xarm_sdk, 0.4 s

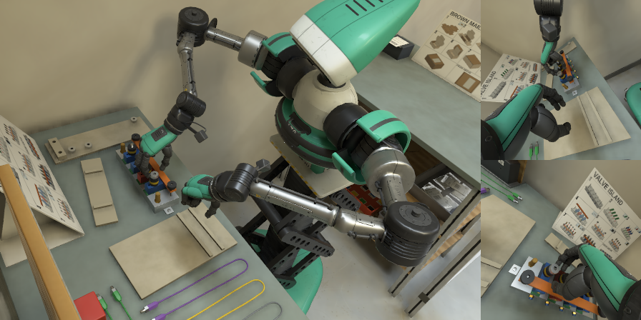R 480 -126 952, 0 0 -100, 100 2 0, 29, tips 15 25 124, 25 72 126, 6 68 126, -10 40 66, -21 39 59. L 446 92 1012, 1 -1 -100, -28 96 -1, 34, tips 15 -23 124, 23 -71 125, 6 -71 125, -10 -40 66, -21 -39 60. Base. Camera 800 637 1801, -46 -57 -68, -85 50 16
right.set_servo_cartesian([480.4, -126.1, 951.9, 179.9, 0.1, 91.2])
right.set_gripper_position(261)
right.move_thumb(15.1, 25.5, 124.4)
right.move_index(24.9, 71.8, 126.1)
right.move_middle(6.3, 68.1, 125.5)
right.move_ring(-9.7, 40.4, 65.9)
right.move_little(-21.4, 39.2, 59.4)
left.set_servo_cartesian([446.0, 92.3, 1012.4, -179.2, 0.6, -163.7])
left.set_gripper_position(297)
left.move_thumb(15.0, -22.7, 124.1)
left.move_index(23.4, -71.2, 125.2)
left.move_middle(6.2, -71.1, 125.2)
left.move_ring(-9.9, -40.2, 66.1)
left.move_little(-21.0, -39.1, 59.8)
base.move(0.0, 0.0, 0.0)

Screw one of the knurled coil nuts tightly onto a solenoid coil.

right.set_servo_cartesian([486.8, -116.9, 951.0, 179.9, 0.6, 108.8])
right.set_gripper_position(235)
right.move_thumb(15.6, 26.0, 124.0)
right.move_index(22.8, 67.7, 125.4)
right.move_middle(6.4, 68.0, 125.3)
right.move_ring(-9.8, 40.4, 65.5)
right.move_little(-21.7, 39.3, 58.7)
left.set_servo_cartesian([445.5, 92.3, 1012.4, -179.2, 0.6, -163.7])
left.move_thumb(15.1, -22.4, 124.1)
left.move_index(23.4, -70.8, 125.1)
left.move_ring(-10.0, -40.2, 65.9)
left.move_little(-21.6, -39.1, 59.2)
base.move(-0.1, -0.1, 0.0)
